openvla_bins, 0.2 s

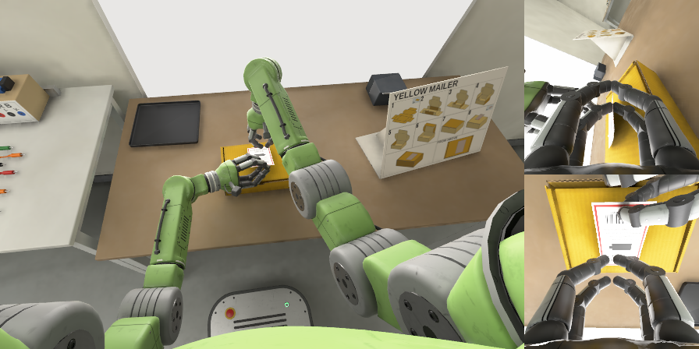R 4 -110 827, 1 50 87, -99 13 -7, 4, tips 19 -10 146, 18 10 147, -18 9 146, -18 -9 146. L 4 -24 785, 89 -27 37, 2 83 56, 0, tips 18 4 145, 18 -5 145, -18 -2 144, -18 7 144. Base. Camera 1535, 0 -50 -87

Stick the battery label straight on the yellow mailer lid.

128 128 128 128 128 128 9 128 128 128 128 128 128 128 128 128 128 128 128 129 128 129 110 131 126 1 128 128 128 128 128 128 128 128 128 128 128 128 128 128 128
